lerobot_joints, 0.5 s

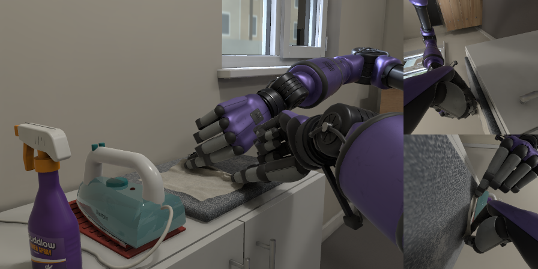R joints -25 111 43 118 58 -22 -23, 912 -462 849, 83 -25 -49, 27 96 -2, 0, tips 27 70 215, 29 95 218, 11 79 109, -18 75 98, -39 73 89. L joints 100 8 -75 95 66 -35 -56, 800 -331 848, 73 -53 -44, 57 82 -3, 0, tips 27 -70 216, 29 -95 218, 12 -79 110, -17 -75 98, -39 -74 89. Torso joints 130. Camera 949 470 1112, -6 -98 -20, -100 7 -1
{"right_j1.pos": -24.7, "right_j2.pos": 111.0, "right_j3.pos": 43.1, "right_j4.pos": 118.0, "right_j5.pos": 57.5, "right_j6.pos": -22.1, "right_j7.pos": -22.6, "right_grip.pos": 0, "right_thumb_x.pos": 27.2, "right_thumb_y.pos": 70.3, "right_thumb_z.pos": 214.9, "right_index_x.pos": 28.7, "right_index_y.pos": 95.1, "right_index_z.pos": 217.5, "right_middle_x.pos": 11.5, "right_middle_y.pos": 78.9, "right_middle_z.pos": 109.4, "right_ring_x.pos": -17.8, "right_ring_y.pos": 75.1, "right_ring_z.pos": 98.0, "right_little_x.pos": -38.7, "right_little_y.pos": 73.3, "right_little_z.pos": 89.0, "left_j1.pos": 99.9, "left_j2.pos": 7.8, "left_j3.pos": -75.2, "left_j4.pos": 95.1, "left_j5.pos": 66.4, "left_j6.pos": -34.9, "left_j7.pos": -55.8, "left_grip.pos": 0, "left_thumb_x.pos": 26.7, "left_thumb_y.pos": -70.2, "left_thumb_z.pos": 215.8, "left_index_x.pos": 28.7, "left_index_y.pos": -94.6, "left_index_z.pos": 218.0, "left_middle_x.pos": 11.7, "left_middle_y.pos": -78.5, "left_middle_z.pos": 109.7, "left_ring_x.pos": -17.4, "left_ring_y.pos": -75.4, "left_ring_z.pos": 97.6, "left_little_x.pos": -38.6, "left_little_y.pos": -73.5, "left_little_z.pos": 88.7, "t1.pos": 129.8}

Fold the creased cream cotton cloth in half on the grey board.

{"right_j1.pos": -21.1, "right_j2.pos": 114.0, "right_j3.pos": 40.9, "right_j4.pos": 116.7, "right_j5.pos": 64.1, "right_j6.pos": -23.3, "right_j7.pos": -26.0, "right_grip.pos": 0, "right_thumb_x.pos": 29.2, "right_thumb_y.pos": 90.3, "right_thumb_z.pos": 208.0, "right_index_x.pos": 32.7, "right_index_y.pos": 74.0, "right_index_z.pos": 209.6, "right_middle_x.pos": 11.4, "right_middle_y.pos": 78.9, "right_middle_z.pos": 109.5, "right_ring_x.pos": -17.6, "right_ring_y.pos": 75.1, "right_ring_z.pos": 97.9, "right_little_x.pos": -38.4, "right_little_y.pos": 73.9, "right_little_z.pos": 88.3, "left_j1.pos": 100.4, "left_j2.pos": 8.1, "left_j3.pos": -74.2, "left_j4.pos": 94.4, "left_j5.pos": 69.5, "left_j6.pos": -34.5, "left_j7.pos": -56.9, "left_grip.pos": 0, "left_thumb_x.pos": 28.9, "left_thumb_y.pos": -89.4, "left_thumb_z.pos": 209.0, "left_index_x.pos": 32.1, "left_index_y.pos": -75.9, "left_index_z.pos": 211.3, "left_middle_x.pos": 11.7, "left_middle_y.pos": -78.6, "left_middle_z.pos": 109.7, "left_ring_x.pos": -17.5, "left_ring_y.pos": -75.6, "left_ring_z.pos": 97.2, "left_little_x.pos": -37.9, "left_little_y.pos": -73.4, "left_little_z.pos": 88.7, "t1.pos": 130.1}
